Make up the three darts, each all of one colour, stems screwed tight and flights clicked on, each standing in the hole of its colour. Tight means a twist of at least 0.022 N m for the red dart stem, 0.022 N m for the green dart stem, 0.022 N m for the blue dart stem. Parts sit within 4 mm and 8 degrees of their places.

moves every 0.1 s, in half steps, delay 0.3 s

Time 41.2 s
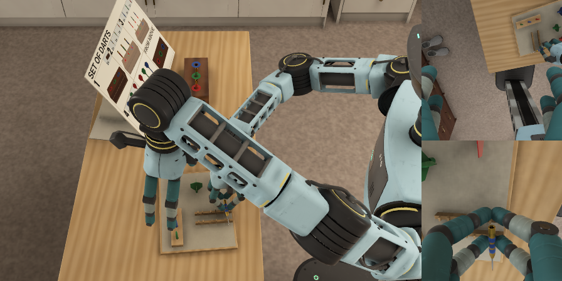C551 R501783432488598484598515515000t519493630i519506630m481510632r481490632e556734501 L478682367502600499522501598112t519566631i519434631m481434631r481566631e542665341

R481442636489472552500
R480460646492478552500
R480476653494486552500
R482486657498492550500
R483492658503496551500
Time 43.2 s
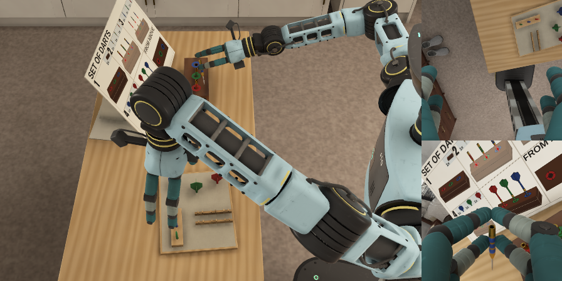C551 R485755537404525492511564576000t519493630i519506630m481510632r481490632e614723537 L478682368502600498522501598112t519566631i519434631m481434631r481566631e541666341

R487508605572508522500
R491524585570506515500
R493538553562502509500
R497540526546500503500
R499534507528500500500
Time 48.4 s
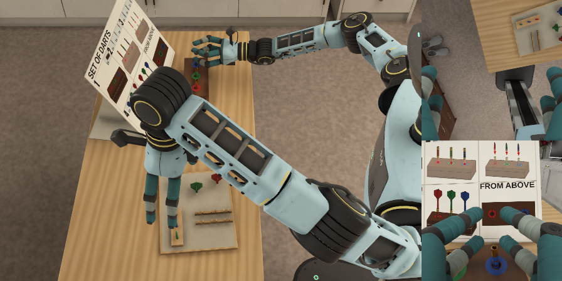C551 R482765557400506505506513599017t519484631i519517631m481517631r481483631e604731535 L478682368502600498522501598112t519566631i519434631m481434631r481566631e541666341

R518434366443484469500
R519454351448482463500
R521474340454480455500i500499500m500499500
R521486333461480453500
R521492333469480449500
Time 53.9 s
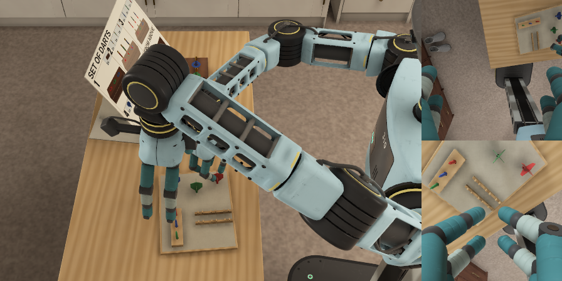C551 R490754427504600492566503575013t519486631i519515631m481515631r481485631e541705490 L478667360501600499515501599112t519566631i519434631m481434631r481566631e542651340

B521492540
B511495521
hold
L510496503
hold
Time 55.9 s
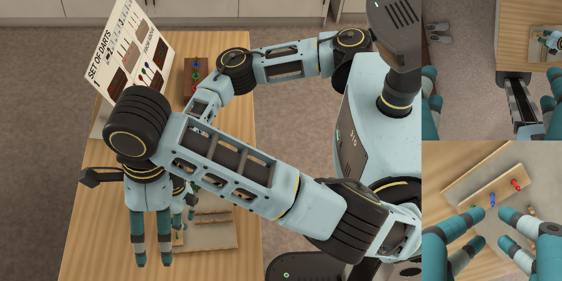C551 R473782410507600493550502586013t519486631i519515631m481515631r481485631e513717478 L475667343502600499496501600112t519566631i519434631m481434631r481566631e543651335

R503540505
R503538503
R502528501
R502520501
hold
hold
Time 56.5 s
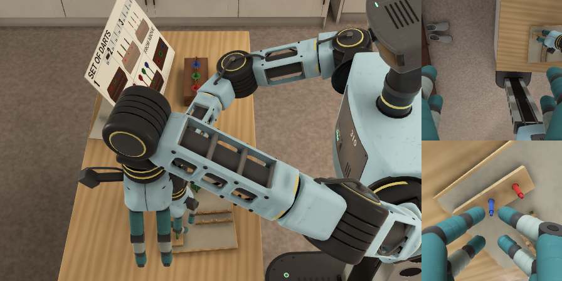C551 R473788410507600493550502586013t519486631i519515631m481515631r481485631e514719478 L475667343502600499496501600112t519566631i519434631m481434631r481566631e543651335

hold
hold
Rt500505500i500495500m500495500r500504500
hold
Rt500505500i500495500r500504500
Rt500505500i500495500m500495500r500504500
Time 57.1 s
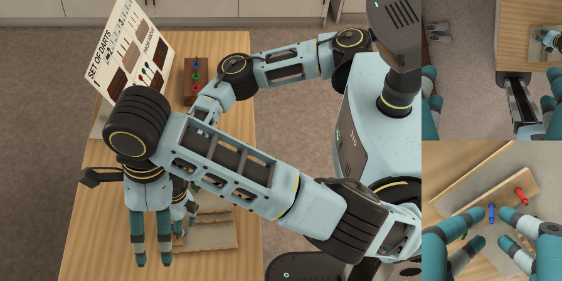C551 R473791410507600493550503586013t519486631i519514631m481514631r481485631e514721477 L475667343502600499496501600112t519566631i519434631m481434631r481566631e543651335

Rt500501500i500499500m500495500r500504500
Rm500495500r500504500
Ri500500499r500504500
Rr500504500
Rt500504498i500495498m500497498r500503498
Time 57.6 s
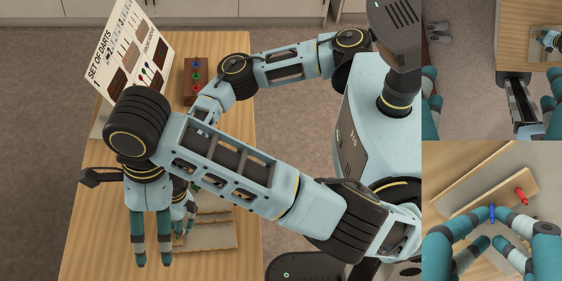C551 R473790410507600493550503586004t519491632i519511632m481507631r481491631e514721477 L475667343502600499496501600112t519566631i519434631m481434631r481566631e543651335

Rr500502498
Rt500503499
Rm500497499
hold
R502494501
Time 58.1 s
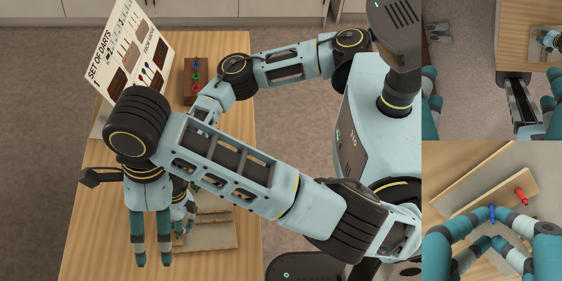C551 R473790410507600493550503586002t519492631i519510631m481506631r481492631e514721477 L475667343502600499496501600112t519566631i519434631m481434631r481566631e543651335

R502488501
R502482501
R502474501
R503464503
R503446512500494500500
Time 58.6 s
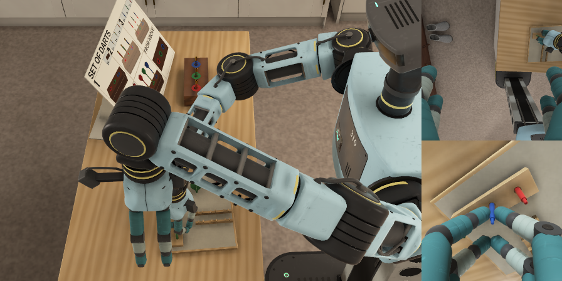C551 R472789410506600493550503586003t519491631i519510631m481505631r481492630e514720477 L475667343502600499496501600112t519566631i519434631m481434631r481566631e543651335

R505422529500482500500
R506416563500472500500
R510430600500464500500 L505498504
R513456631501460498500
R515476648500460497500
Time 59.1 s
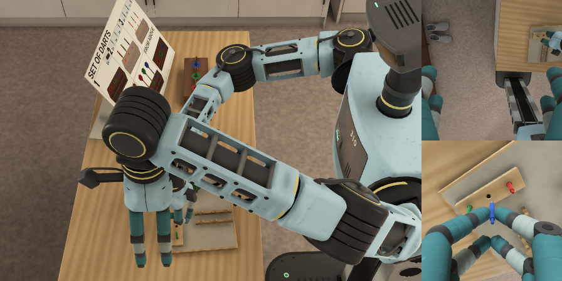C551 R473777414506600494543503590003t519491631i519510631m481505631r481492630e513714483 L475667343502600499496501600112t519566631i519434631m481434631r481566631e543651335

R514488652500462497500
R513492654501464498500
R514494652501464498500
R514494652501464498500
R514494652501464498500
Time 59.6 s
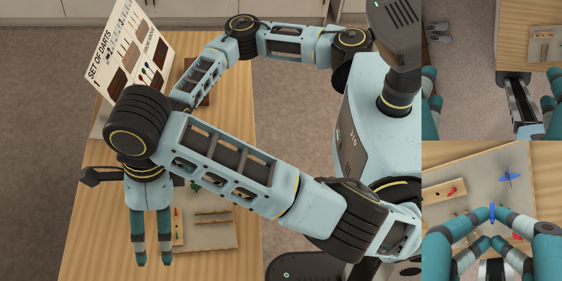C551 R476770443508600495516504599002t519491631i519510631m481505631r481492630e520711508 L475667344502600499496501600112t519566631i519434631m481434631r481566631e543651335

R514494655501462498500
R514494655501462498500
R514494655501464498500
R513494654503464500500
R512494651503464500500
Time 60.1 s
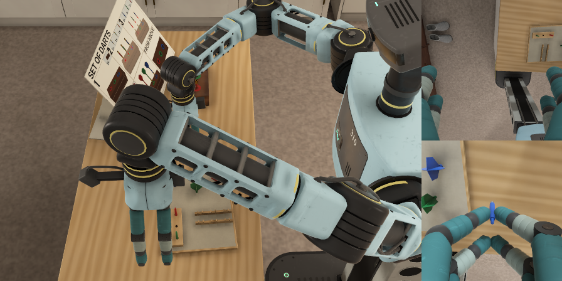C551 R479769475509600497488504599002t519491631i519510631m481505631r481492630e535708528 L475667344502600499496501600112t519566631i519434631m481434631r481566631e543651335

R511494650503464500500
R511494650501464498500
R511494650501464498500
R511494650503464500500
R509494648502464501500
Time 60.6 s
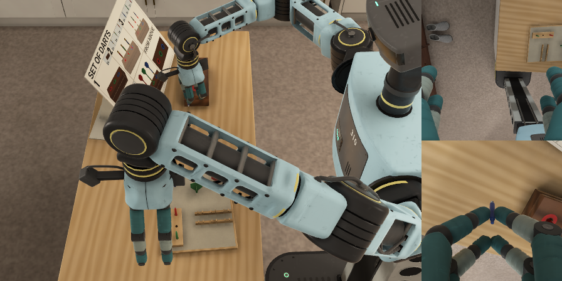C551 R481768504509600500465503594002t519491631i519510631m481505631r481492630e548706536 L475667344502600499496501600112t519566631i519434631m481434631r481566631e543651335

R506492649502464501500
R506492649502462501500
R506492649502462501500
R506498636503464500500
R505508612503464500500
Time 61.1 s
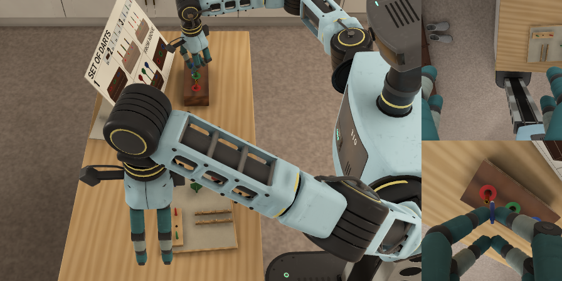C551 R484767537509600502441504581002t519491631i519510631m481505631r481492630e557704541 L475667344502600499496501600112t519566631i519434631m481434631r481566631e543651335

R502516574504470501500
R501518537503478503500
R501512511
R502506501
Re496496499
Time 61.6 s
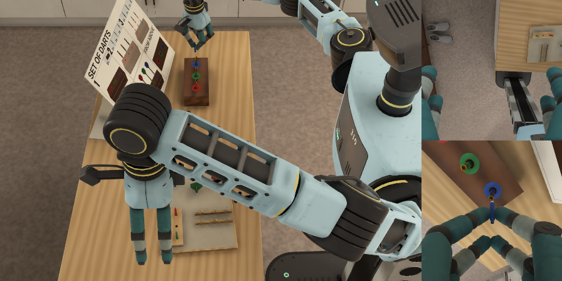C551 R486769562508600504421504562002t519491631i519510631m481505631r481492630e555705540 L475667344502600499496501600112t519566631i519434631m481434631r481566631e543651335

hold
hold
hold
hold
hold
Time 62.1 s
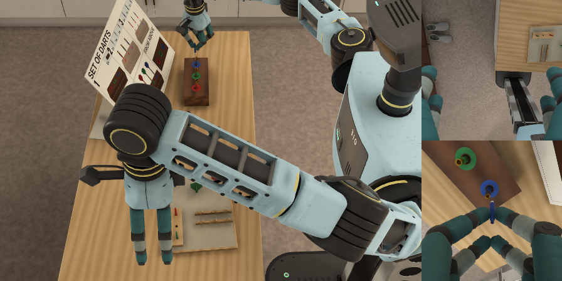C551 R486770563508600505420503560002t519491631i519510631m481505631r481492630e555705540 L475667344502600499496501600112t519566631i519434631m481434631r481566631e543651335

hold
R502496494
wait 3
R505502494
R506506489
R507508488
R508508491
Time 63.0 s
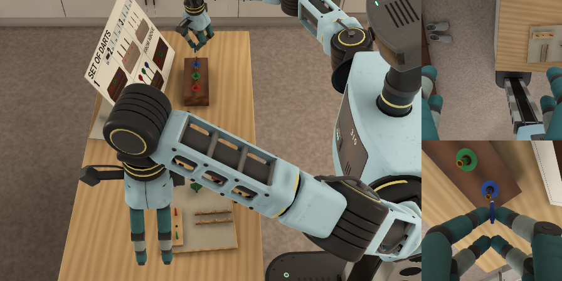C551 R486770562507600505420503560002t519491631i519510631m481505631r481492630e555705540 L475667344502600499496501600112t519566631i519434631m481434631r481566631e543651335

R505504494
hold
hold
hold
R503500500
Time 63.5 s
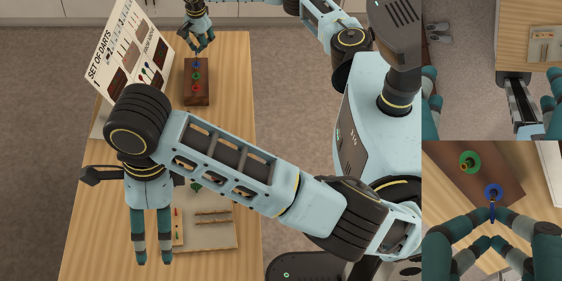C551 R486771561507600505420503560002t519491631i519510631m481505631r481492630e556705540 L475667344502600499496501600112t519566631i519434631m481434631r481566631e543651335

R503502500
R503506500
R501506498
R501504498
hold
hold
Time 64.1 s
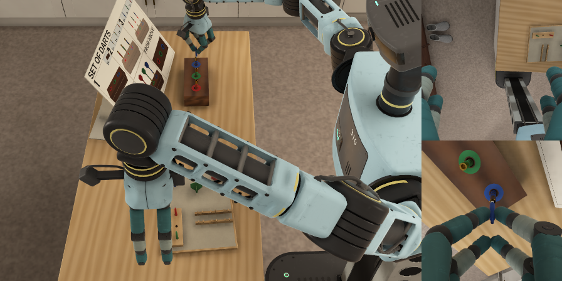C551 R486772561507600505420503560002t519491631i519510631m481505631r481492630e556705540 L475667344502600499496501600112t519566631i519434631m481434631r481566631e543651335

R501500498t500504498i500494498m500496498r500504498
R498502499t500505498i500493498m500495498r500506498
R498502499m500494498
R501504498500508500500
R507504495500546500500
R512504489501592498500m500495497
R512502482501626498500
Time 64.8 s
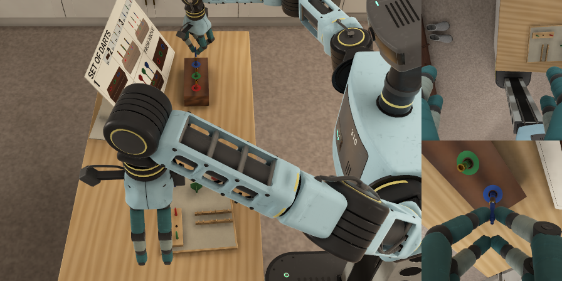C551 R486773561507600505420503560002t519492631i519510631m481505631r481493630e555705540 L475667344502600499496501600112t519566631i519434631m481434631r481566631e543651335

R509502479501640498500
R505504478500644500500
R502504478500644500500
R499504479500644500500
R493502479501644498500
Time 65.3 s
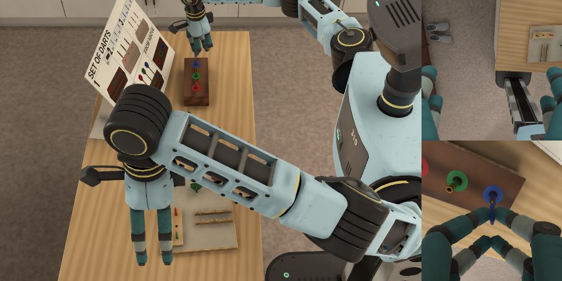C551 R485773559509600500472503596001t518492631i519510631m481505630r481493631e555706540 L475667344502600499496501600112t519566631i519434631m481434631r481566631e543651335

R488502483498644499500e494496498
R486502486498644499500
R485504490500644500500
R482504493500644500500
R481504498500644500500
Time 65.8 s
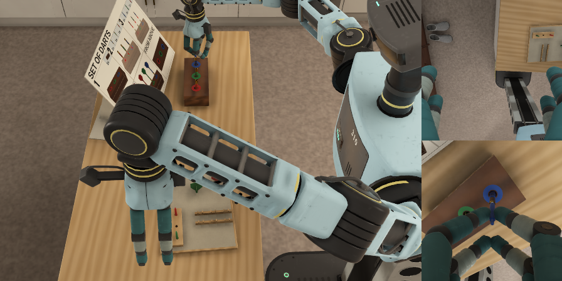C551 R481773558504600492571503570001t518492631i519510631m481505630r481493630e555706540 L475667344502600499496501600112t519566631i519434631m481434631r481566631e543651335

R482502503500644500500
R484502507500644500500
R486502512500644500500
R489502514500642500500
R492502517499642502500
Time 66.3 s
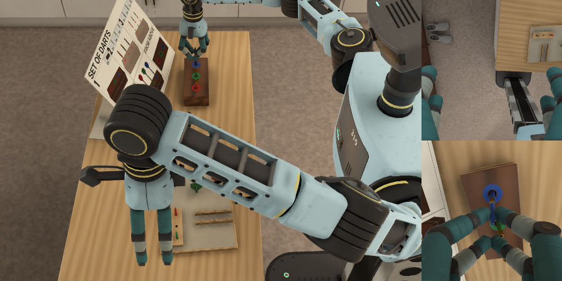C551 R479773562494600494592503461001t518492631i519510631m481505630r481493630e555706540 L475667344502600499496501600112t519566631i519434631m481434631r481566631e543651335

R495502519499644502500
R501502521500644500500
R507502521500644500500
R509502520502644501500e499492502
R512502517502644501500
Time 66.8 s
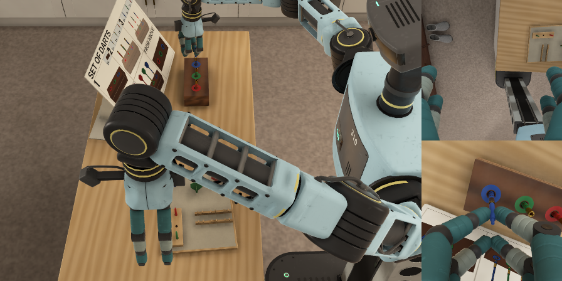C551 R480773565491600501521503402001t518492631i519510631m481505630r481493630e555706540 L475667344502600499496501600112t519566631i519434631m481434631r481566631e543651335

R514502514502644501500
R520504511500644500500
R519502508500636500500
R515502504500596500500
R509502502503550500500
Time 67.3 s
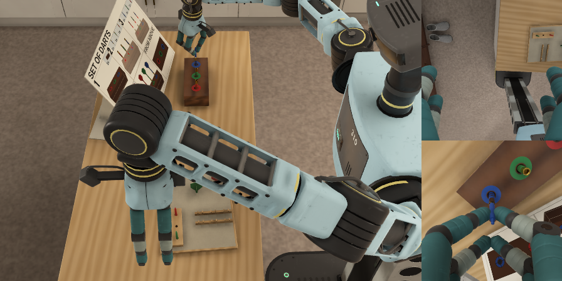C551 R484773565498600509418503444001t518492631i519510631m481505630r481493630e555705540 L475667344502600499496501600112t519566631i519434631m481434631r481566631e543651335

hold
hold
R501502498500502500500
hold
R501504498500500500500
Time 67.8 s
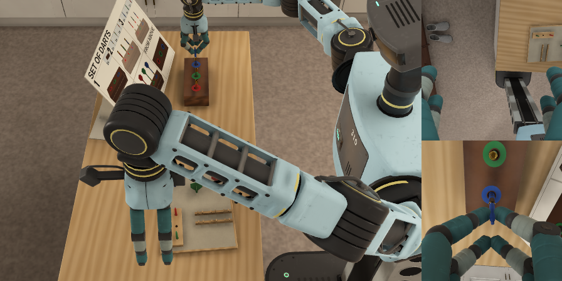C551 R485773564502600509400503493001t518492631i519510631m481505630r481493630e555705540 L475667344502600499496501600112t519566631i519434631m481434631r481566631e543651335

Rt500503499i500494498m500496498r500504498
R503502500t500501500i500498500m500499500r500501500
Rt500499500i500501500m500501500r500499500
Rt500497500i500503500m500503500r500497500
Rt500495500i500505500m500505500r500495500
Rr500496500
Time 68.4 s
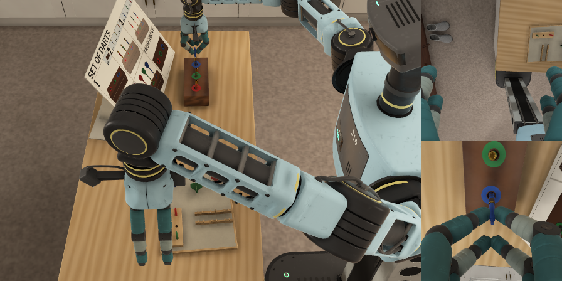C551 R485773564502600509400503493002t518492631i519510631m481506631r481493631e555705540 L475667344502600499496501600112t519566631i519434631m481434631r481566631e543651335

Rt500498500i500502500m500505500
Rt500499500r500498500
R501496496500492500500m500503500
R494492495500454500500
R486488492500408500500
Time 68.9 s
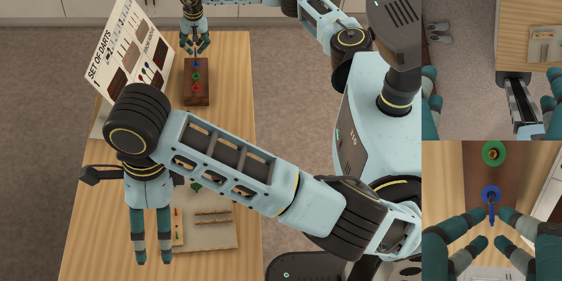C551 R485774564503600509400503493012t518487631i519514632m481511631r481488631e555705540 L475667344502600499496501600112t519566631i519434631m481434631r481566631e543651335

R483484489500374500500
R484484485500362500500
R487488482500360500500
R491494480500360500500
R495496478500358500500
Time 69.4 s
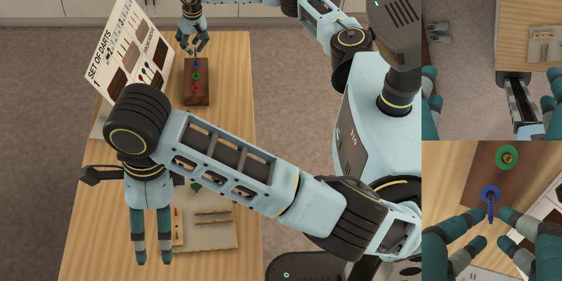C551 R484773565499600509412503452012t518486631i519514631m481514631r481486631e555705540 L475667344502600499496501600112t519566631i519434631m481434631r481566631e543651335

R500498477500358500500
R505498478500358500500
R509498479499360502500
R513498480500360500500e496498499
R517496483500360500500e496496499
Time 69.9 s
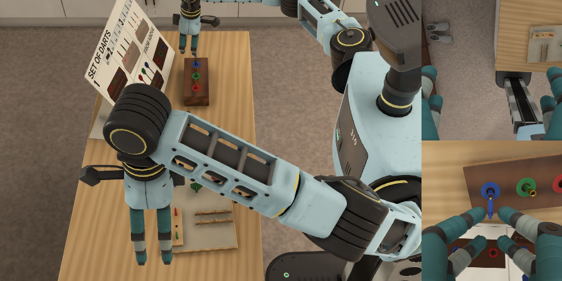C551 R480771565492600502510503401012t518486631i519514631m481514631r481486631e555706540 L475667344502600499496501600112t519566631i519434631m481434631r481566631e543651335

R518496487500358500500e494496498
R522498489498358499500e495500496
R522498495500358500500e493498499
R524498499500360500500
R522498505500360500500
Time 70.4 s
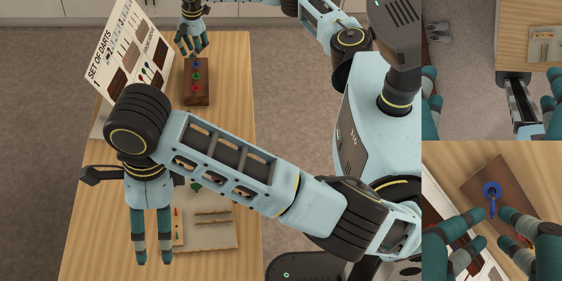C551 R478771562494600494587503450012t518486631i519514631m481514631r481486631e555705540 L475667344502600499496501600112t519566631i519434631m481434631r481566631e543651335

R522496508498360499500
R518498512500358500500
R516498513500358500500
R510498516500358500500
R507498516500360500500
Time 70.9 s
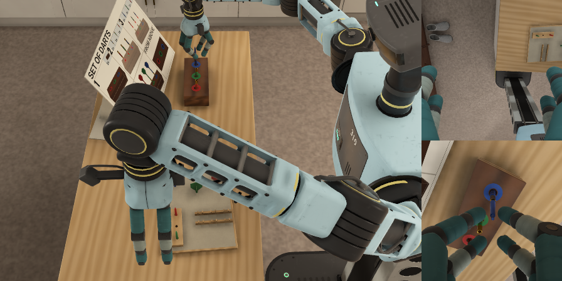C551 R480771559502600491586502551012t518486631i519514631m481514631r481486631e555705540 L475667344502600499496501600112t519566631i519434631m481434631r481566631e543651335

R503498518500360500500
R499500517500360500500
R496500517500358500500
R492502514500362500500
R491502511500384500500
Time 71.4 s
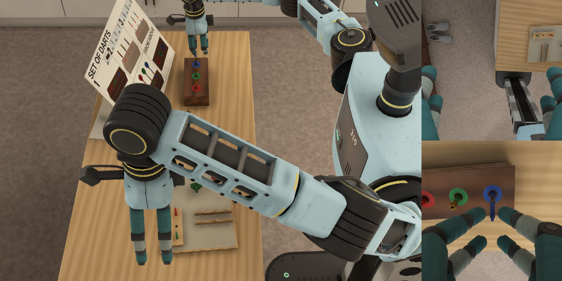C551 R484771559509600499486503599012t518486631i519514631m481514631r481486631e555705540 L475667344502600499496501600112t519566631i519434631m481434631r481566631e543651335

R492502507500414500500
R495502503500450500500
hold
R501498498
hold
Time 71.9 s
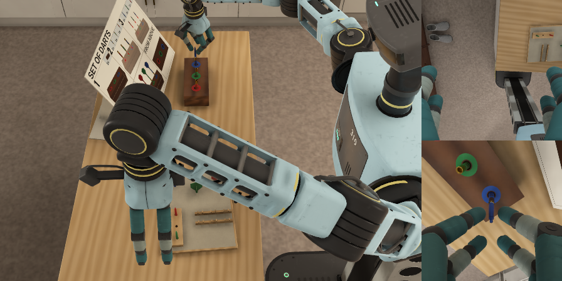C551 R485772561507600505418503557012t518486631i519514631m481514631r481486631e555706540 L475667344502600499496501600112t519566631i519434631m481434631r481566631e543651335

hold
R506498499
R508498499t500505500i500494499m500496500r500504500
hold
Rt500505500i500494500m500496500r500504500
Rt500505500i500496500m500496500r500504500
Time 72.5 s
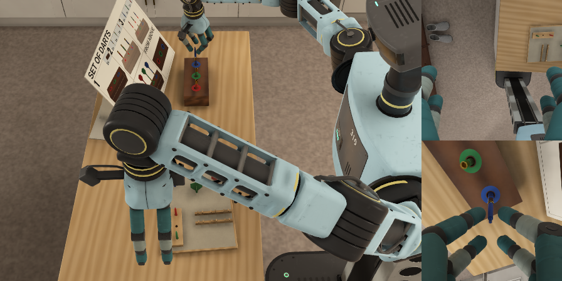C551 R485772562507600506413503549012t518486631i519514631m481514631r481486631e555706540 L475667344502600499496501600112t519566631i519434631m481434631r481566631e543651335

Rt500500499i500501500m500496500r500504500
Rt500500499m500496500r500504500
R503500500t500502499i500497499m500499500r500501500
Rt500506499i500492498m500496498r500504498
R504502498500508500500t500506498i500491497m500495497r500505497
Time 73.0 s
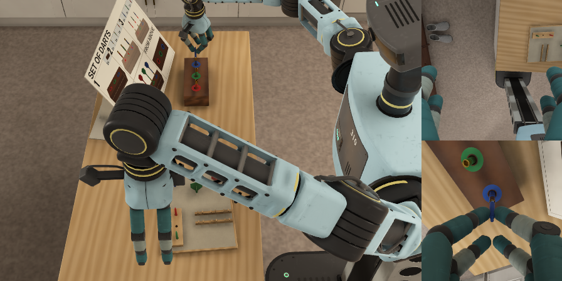C551 R486772562507600506413503549004t518491631i519511632m481508631r481492631e555706540 L475667344502600499496501600112t519566631i519434631m481434631r481566631e543651335

R508502493500548500500
R513502487500594500500
R515500484500630500500e496496499
R513500480500644500500e496496499
R509500479500648500500e496496499
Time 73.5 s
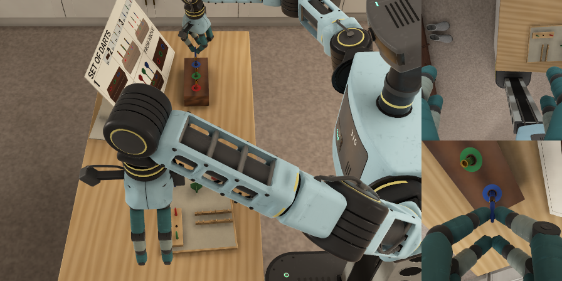C551 R486773562507600505417503555001t518492631i519510631m481507630r481494630e555706540 L475667344502600499496501600112t519566631i519434631m481434631r481566631e543651335

R506500477501646498500
R500500477501646498500
R495500478500646500500
R491500480500646500500
R488500483500646500500
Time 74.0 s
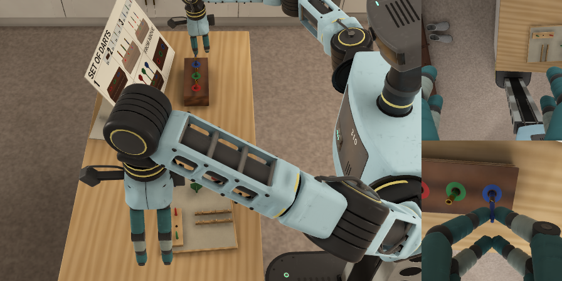C551 R484773559508600497504503600001t518492631i519509631m481507630r481494630e555705540 L475667344502600499496501600112t519566631i519434631m481434631r481566631e543651335

R486500486500646500500
R483500489500648500500
R481500495500648500500
R480500499500646500500
R479500504502646501500
